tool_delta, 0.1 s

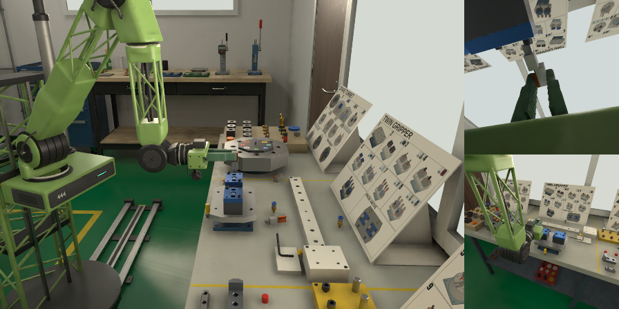R 16 364 968, 100 0 -3, 3 0 100, 17. Camera 535, 0 35 94, 100 0 0

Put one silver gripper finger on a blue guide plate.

R504501499499500500493
